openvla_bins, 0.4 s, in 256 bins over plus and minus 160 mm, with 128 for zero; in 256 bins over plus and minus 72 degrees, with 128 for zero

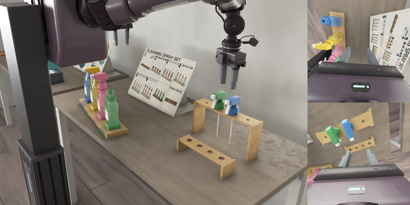R 267 -69 1081, 0 92 39, 40 36 -84, 50. L -167 -312 1563, 0 92 39, 88 -19 44, 50. Base. Camera 679, 0 -92 -40

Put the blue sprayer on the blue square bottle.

129 129 127 128 128 128 116 129 128 127 128 128 128 116 138 40 128
